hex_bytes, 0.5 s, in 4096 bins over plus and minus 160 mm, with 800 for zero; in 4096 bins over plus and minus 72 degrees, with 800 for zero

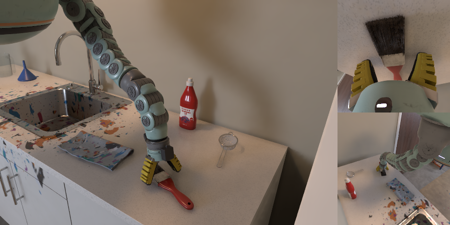R -9 498 630, 13 98 -16, 81 -1 59, 77. Camera 520, 1 41 91, 100 -2 0

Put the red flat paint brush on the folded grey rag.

8078038107FE8007FC945
